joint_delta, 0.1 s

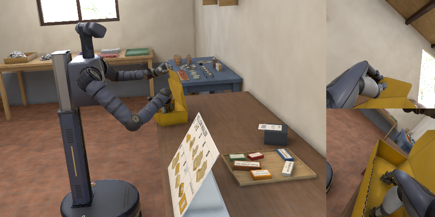R joints 42 21 -50 96 -113 76 146, 479 5 797, 1 1 -100, 6 100 1, 83, tips 15 -2 124, 21 96 125, 4 96 125, -13 97 121, -28 97 106. L joints 21 63 -28 119 48 9 69, 528 169 1073, 35 -93 -15, -73 -17 -66, 0, tips 20 -40 123, 22 -53 126, 5 -47 124, -12 -44 119, -27 -47 109. Torso joints 630. Base. Camera 385 -2010 1517, 4 95 -31, 100 -6 -6

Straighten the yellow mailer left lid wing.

R502495495488498503497502t500499500i500500500m500504501r500500500l500500499 L502493472475455566473501t500464479i496530484m500506497r500500500l500500500 T499 B500500500
